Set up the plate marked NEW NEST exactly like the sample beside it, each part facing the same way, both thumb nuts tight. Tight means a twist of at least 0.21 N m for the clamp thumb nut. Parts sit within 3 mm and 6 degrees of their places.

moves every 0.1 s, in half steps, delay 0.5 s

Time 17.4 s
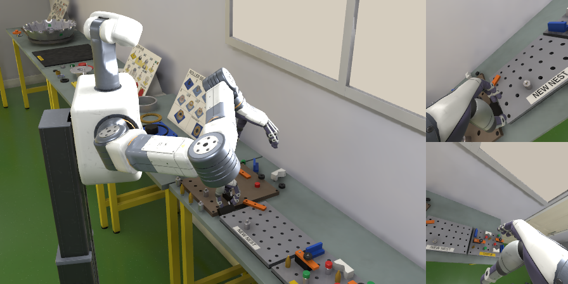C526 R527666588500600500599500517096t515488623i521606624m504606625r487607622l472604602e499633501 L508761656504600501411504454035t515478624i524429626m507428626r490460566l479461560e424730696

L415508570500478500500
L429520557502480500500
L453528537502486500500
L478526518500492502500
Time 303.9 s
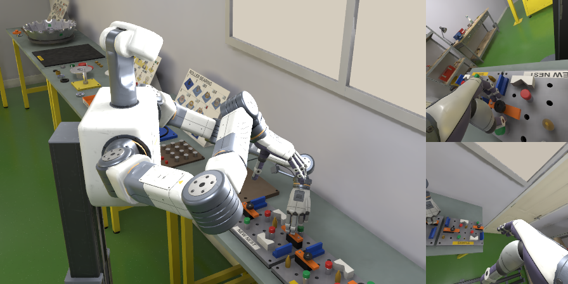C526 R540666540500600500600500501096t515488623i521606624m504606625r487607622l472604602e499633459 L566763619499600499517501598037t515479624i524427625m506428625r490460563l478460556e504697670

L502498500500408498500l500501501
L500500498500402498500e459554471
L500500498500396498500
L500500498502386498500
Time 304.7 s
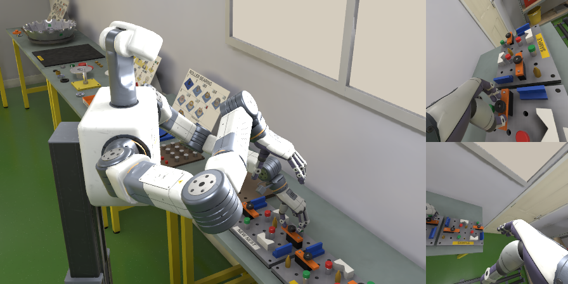C526 R540666540500600500600500501096t515488623i521606624m504606625r487607622l472604602e499633459 L566763619501600499405501532036t515479625i524428625m507428625r490460566l478461559e479712680

L500500498504382502500
L498500498502382502500e548498375
L500500498502382502500
L498500498504392502500
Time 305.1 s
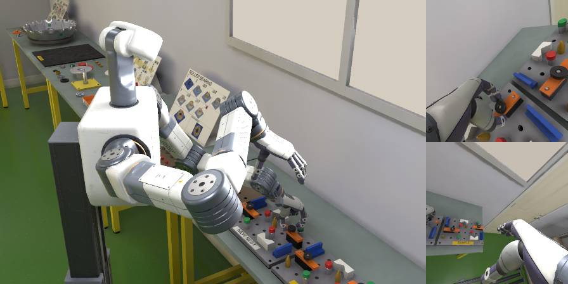C526 R540666540500600500600500501096t515488623i521606624m504606625r487607622l472604602e499633459 L566763619502600499406501466036t515479625i524428625m507428625r490460566l478461559e477721666

L498500496502404502500e556462415
L500498498502416502500t500495500i500503500m500503500e542462413
L500498498502444502500t500494500i500505500m500505500
Lt500494500i500505500
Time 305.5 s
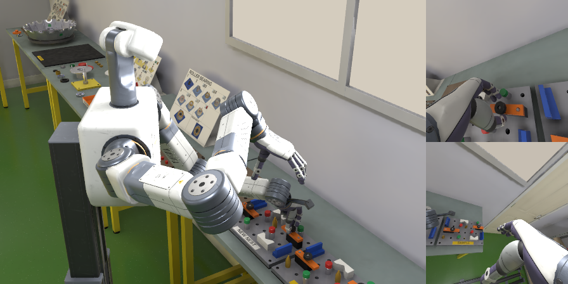C526 R540666540500600500600500501096t515488623i521606624m504606625r487607622l472604602e499633459 L566763619501600500466501406036t515479625i524428625m507428625r490460566l478461559e486724638

Lt500494500i500505500m500505500
L498500500500502500500t500499499i500505500m500505500
Lt500500499i500505500m500505500
Lt500498499i500501500m499500500
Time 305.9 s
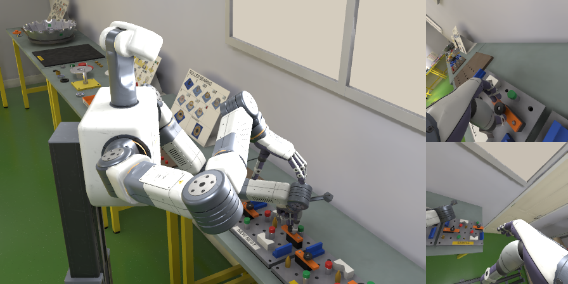C526 R540666540500600500600500501096t515488623i521606624m504606625r487607622l472604602e499633459 L566763619500600501521501402030t515475625i524431625m507431625r490460566l478461559e494718621

L500500500t500491498i500501499m500501499r500500499
L502500500500518500500t501485497i499503498m500503498r500500497l501499498
L502500502500558500500t501482496i499506498m500506498e479522570
L500500502500596500500t501485496i499507498r500500497l501499497e462534611
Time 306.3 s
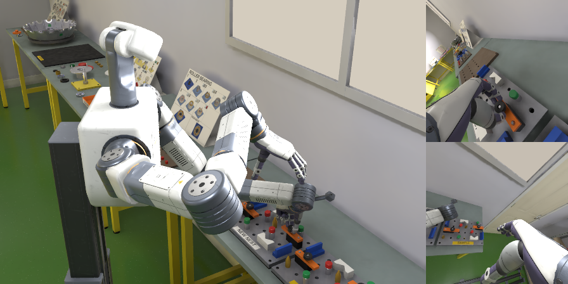C526 R540666540500600500600500501096t515488623i521606624m504606625r487607622l472604602e499633459 L566763619500600502523502403023t515474624i524436626m507436625r490460566l478461559e494718621

L498502504500616500500i499508498m500507497r500500497
L498502502498622500500l501500498
L498502502498620500500r500500497l500500498
L500500500500622500500m500505498l500500498
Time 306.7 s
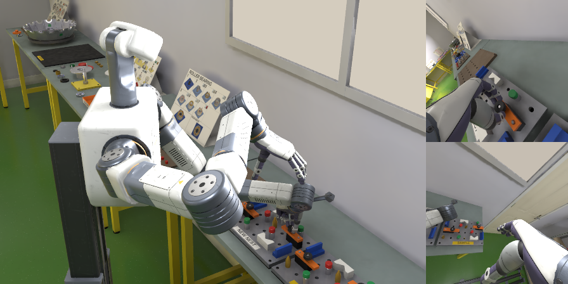C526 R540666540500600500600500501096t515488623i521606624m504606625r487607622l472604602e499633459 L566763619500600502516502401021t515471624i524435625m506436625r490460564l479461558e494718621

L500500502500622500500r500499497l500500498
L502500502498622500500
L502500502498620500500r500499498l500499498e488448620
L502500502498620500500
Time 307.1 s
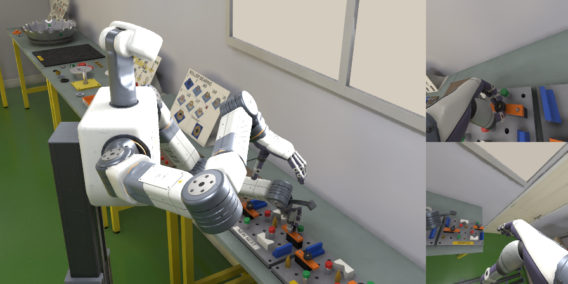C526 R540666540500600500600500501096t515488623i521606624m504606625r487607622l472604602e499633459 L566763619501600501437502422020t516471624i524436625m506437624r490460561l479460555e483725648

L500500500498616500500
L500500500498612500500i499507498r500499499l500499499
L500500500498604500500
L502500502496596502500
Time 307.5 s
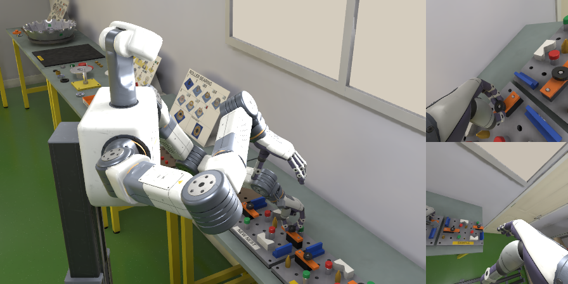C526 R540666540500600500600500501096t515488623i521606624m504606625r487607622l472604602e499633459 L566763619501600501400501490020t516471624i524436625m506436624r490459558l478460553e477719670

L502500502498594502500r500499499
L502500502498594500500
L502500500498598500500
L502500500498606502500
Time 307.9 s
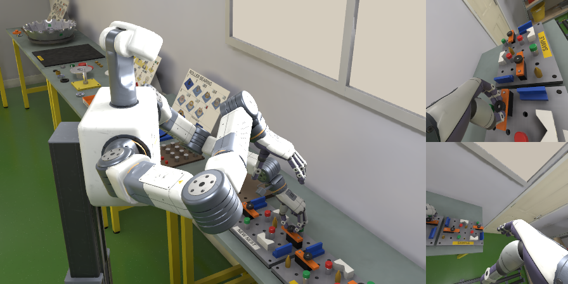C526 R540666540500600500600500501096t515488623i521606624m504606625r487607622l472604602e499633459 L566763619501600500415501553020t516471624i524436625m506436624r490459557l478459551e480709682

L502500500498614502500
L500500498498618500500
L500500498498622500500
L498500498500622500500
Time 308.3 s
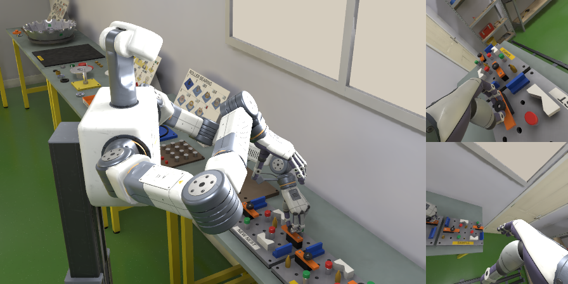C526 R540666540500600500600500501096t515488623i521606624m504606625r487607622l472604602e499633459 L566763619501600499469501595020t516471624i524436625m506436624r490458556l478458551e491700682

L500498500502614500500t500490498i499505499m500505499e574448373
L500498500502574500500t500497500i500502500m500502500
Lt500501500i500499500m500499500
L498500502502498500500t500502500i500497500m500496500
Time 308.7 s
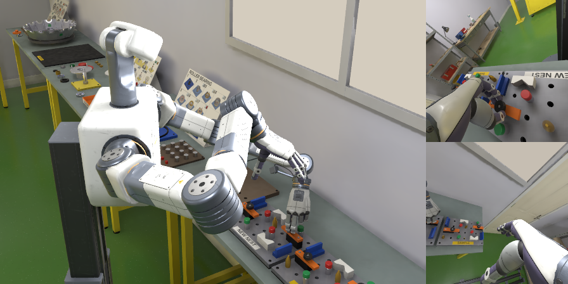C526 R540666540500600500600500501096t515488623i521606624m504606625r487607622l472604602e499633459 L566763619499600498544502590020t516471624i524436625m506436624r490458556l478458551e507696665

L500500502500478500500t499504500i500495500m500494500
L500502502500444500500t499506499i500493500m500493500r500500503l501502502
L500502500500410500500i500495500m500496500r500501504l501503503
L500502502502388500500t500503500m500498500r500502507l500501504
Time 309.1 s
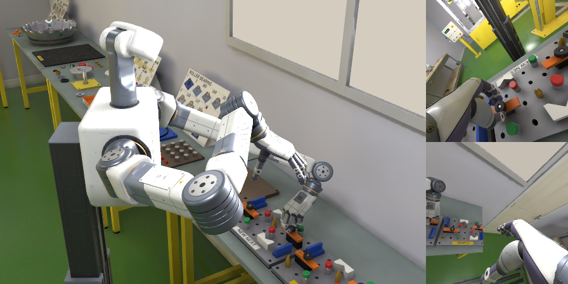C526 R540666539500600500600500501096t515488623i521606624m504606625r487607622l472604602e499633459 L566763619498600498583502556022t516472625i524435625m506436625r490458556l478458551e516690649

L500500502500380498500r500500504l500501503e414534620
L500498502500380498500r500500504
L498498500498380498500t500499500l501500502
L498498498498390498500r500500502l501500502
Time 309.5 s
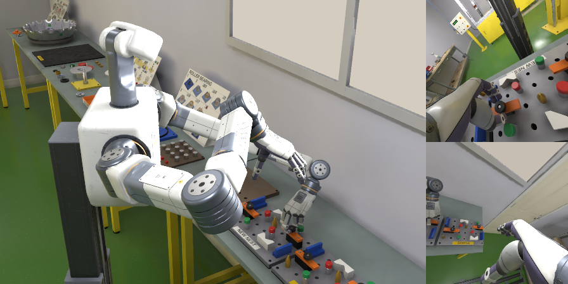C526 R540666540500600500600500501096t515488623i521606624m504606625r487607622l472604602e499633459 L566764619498600499561502579035t515478624i524428625m506428625r490458558l479460553e512693658

L500500498498400498500r500500502e431526547
L500500498498406498500r500501501l500500502e442534525
L500502500500408500500r500501501
L500498500500408498500l500500502
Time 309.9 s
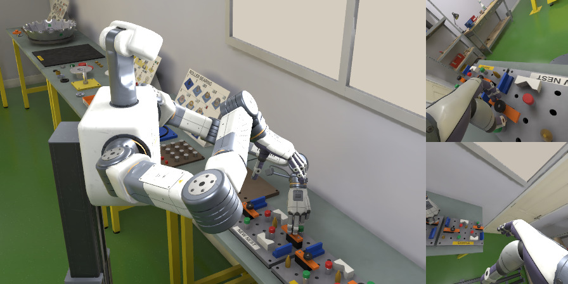C526 R540666540500600500600500501096t515488623i521606624m504606625r487607622l472604602e499633459 L566764619500600500488500599036t515479624i524428625m506428625r490459564l478461556e496699678

L500500498500402498500
L500500498500396498500
L502500498502388498500
L502498500502382500500
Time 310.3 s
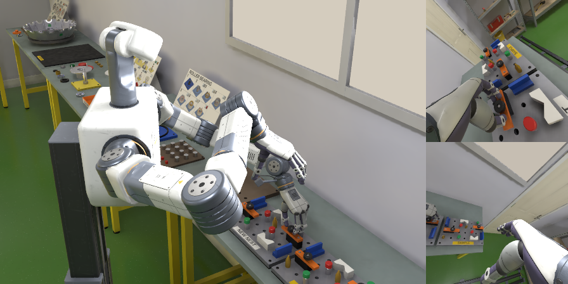C526 R540666540500600500600500501096t515488623i521606624m504606625r487607622l472604602e499633459 L566764619500600499437501578036t515479624i524428625m506428625r490459566l479461558e487702684

L502500498502380500500
L502500500502378500500
L500502498504382500500
L498500498504382500500
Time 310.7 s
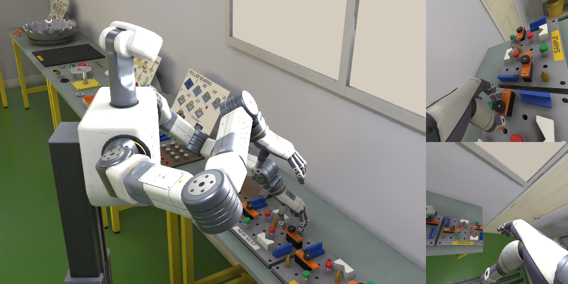C526 R540666540500600500600500501096t515488623i521606624m504606625r487607622l472604602e499633459 L566763619501600499401501514036t515479624i524428625m506428625r490460566l479461560e478714678

L498498498504380502500
L498498498502382502500e556480379
L500500496502390502500
L500500498502406502500e556462421
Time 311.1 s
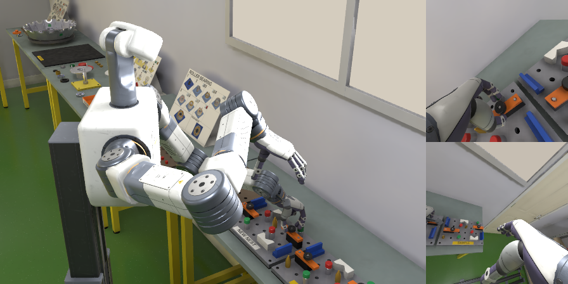C526 R540666540500600500600500501096t515488623i521606624m504606625r487607622l472604602e499633459 L566763619502600499420501440036t515479624i524428625m506428625r490460566l479461560e480725656

L500498498502418502500t500498500i499503500m500502500e542464413
L498498500502444502500t500495500i499505500m500504500
Li500505500m500504500
Lt500496500i500505500m500504500
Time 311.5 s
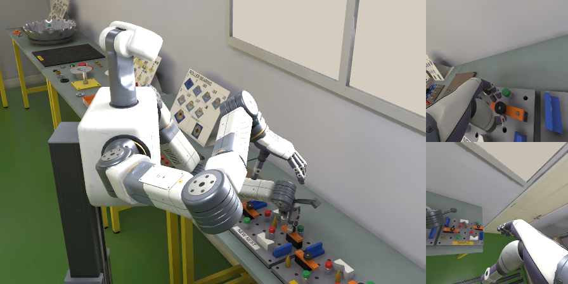C526 R540666540500600500600500501096t515488623i521606624m504606625r487607622l472604602e499633459 L566763619501600501484501401036t515479624i524428625m506428625r490460566l479461560e488723633

Lt500501500i500505500m500504500
L500500500i500505500m500504500
Li500505500m500504500
Li500501500m500504500
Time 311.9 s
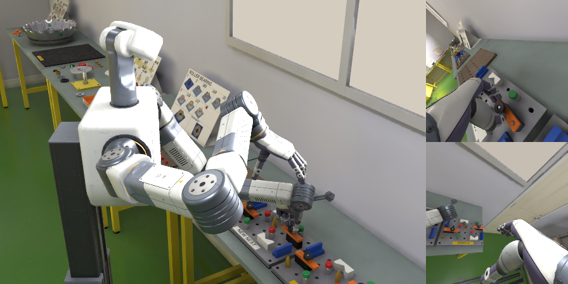C526 R540666540500600500600500501096t515488623i521606624m504606625r487607622l472604602e499633459 L566763619500600502523502403028t515475624i523432625m506431625r490460566l479461560e494718622

Lm500505500
Lt500496499i500503499m500501499
L502500498500514500500t500492499i499506499m500502499r500500498l500500498
L502500500500554500500t500490498i499507498m500503498r500500497l501500497e481522564
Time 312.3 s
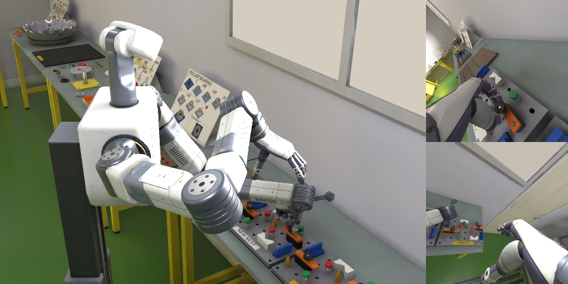C526 R540666540500600500600500501096t515488623i521606624m504606625r487607622l472604602e499633459 L566763619500600502523502403024t515476624i524437626m506437625r490460566l479461560e494718621

L502500500500592500500m499505498e464534605
L498502502498614500500t501491498i499507498r500500497l501499497
L498502500498620500500t501490498m500505498r500500497
L498502500498622500500t501488497i499507498m500505498l500500498
L498502500500622500500t500487497i499508498m500505498r500500497l500500498
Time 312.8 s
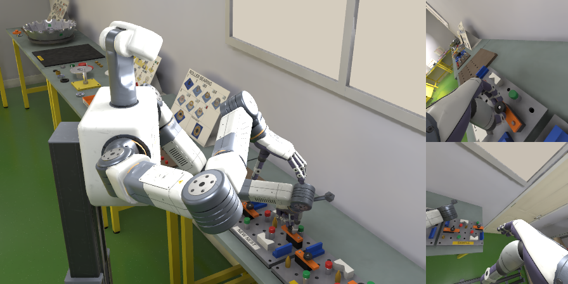C526 R540666540500600500600500501096t515488623i521606624m504606625r487607622l472604602e499633459 L566763619500600502511502401021t515474624i524438626m507437625r490460564l479461558e493719625

L500502500500622500500t499487497l500500498
L500502502500620500500i498508497r500499497l500499498
L498502502498620500500l500499498
L498502502498618502500e502434610
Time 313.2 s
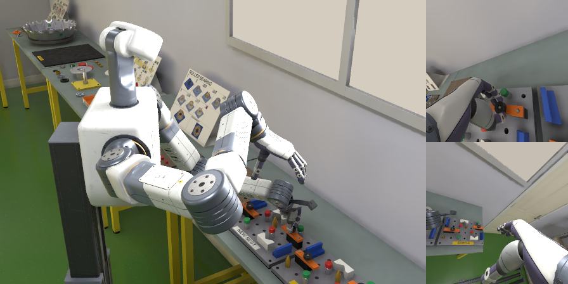C526 R540666540500600500600500501096t515488623i521606624m504606625r487607622l472604602e499633459 L566763619501600501439502421020t516474624i524438626m506438625r491460561l479460555e483724647

L500502502498614502500r499499499l500499499
L500502504498610502500
L500502504496604500500
L502502506496596500500t499488497r500499499
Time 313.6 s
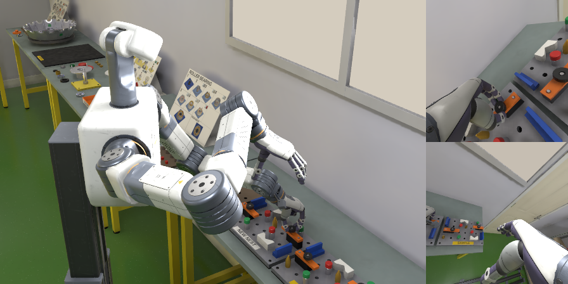C526 R540666540500600500600500501096t515488623i521606624m504606625r487607622l472604602e499633459 L566763619502600501401502489020t516473624i524438625m506438625r491459558l479460552e477719670

L502502506498592500500
L502500506500592502500
L502500504498598502500
L502500502498606502500
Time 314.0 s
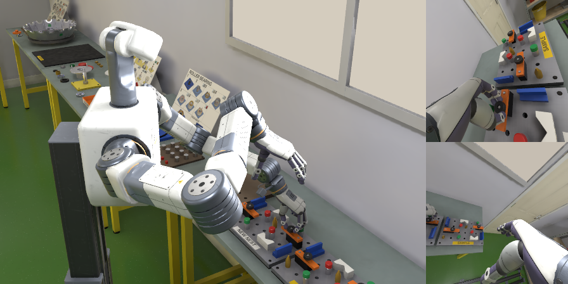C526 R540666540500600500600500501096t515488623i521606624m504606625r487607622l472604602e499633459 L566763618501600500419501559020t516473624i524438625m506438625r490458557l478459551e483706684

L502500502498614500500
L502500502500620500500
L502500502500620502500
L502500502500620502500
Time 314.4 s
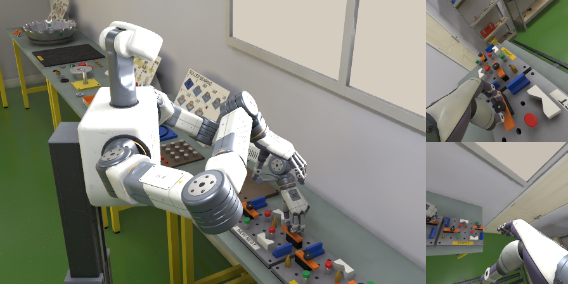C526 R540666540500600500600500501096t515488623i521606624m504606625r487607622l472604602e499633459 L566763619501600499468501595020t515472624i524438625m506437625r490458556l478459551e492700682

L502500502500616502500t500491498i499508498m500505499
L502498502502580502500t500497499i500503499m500502499
L502498500502536502500t500501500i500499500m500499500
L502500502502498502500t500503500i500497500m500497500e502490498
